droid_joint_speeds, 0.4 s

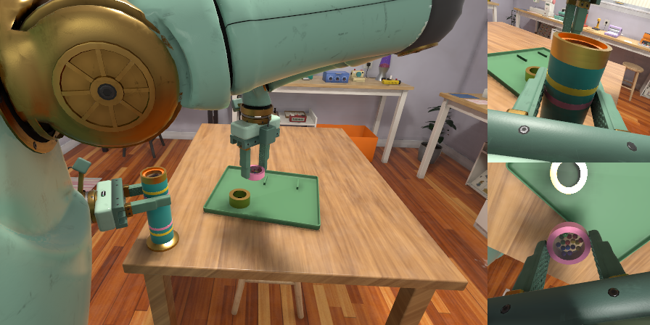R joints 18 101 -29 117 -111 79 -25, 356 -476 892, 0 -1 -100, 43 -90 1, 47. L joints 78 -6 -123 87 93 42 137, 337 -265 877, 9 -100 0, -100 -9 0, 48. Torso joints 282. Camera -165 -269 1192, 84 -29 -45, -32 -95 2

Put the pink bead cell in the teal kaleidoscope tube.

[-0.01, 0.00, 0.38, 0.36, -0.08, 0.38, 0.25, 0.60, 0.00, 0.00, 0.00, 0.00, 0.00, 0.00, 0.00, 0.61, 0.000]
